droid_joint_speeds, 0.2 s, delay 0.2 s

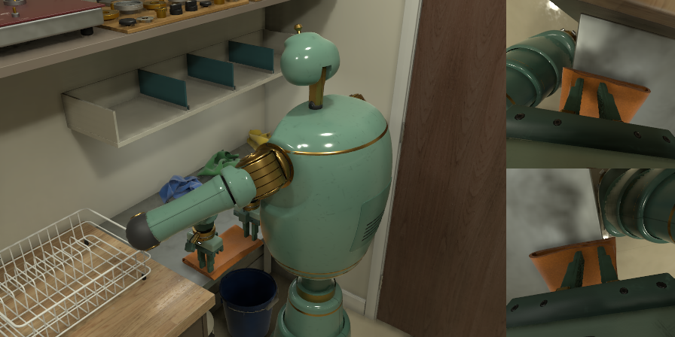R joints 48 17 -88 109 82 -113 38, 275 -14 885, 0 1 -100, -100 0 0, 23. L joints 61 50 -103 124 76 -86 17, 285 200 884, 0 0 -100, 100 0 0, 24. Torso joints 436. Base. Camera -610 1098 1919, 54 -69 -48, -79 -61 -1

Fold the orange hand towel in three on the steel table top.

[-0.02, 0.01, -0.03, 0.04, -0.02, -0.01, 0.05, 0.79, -0.04, 0.03, -0.03, 0.08, -0.07, -0.02, 0.07, 0.78, 0.000, 0.000, 0.000, 0.00]
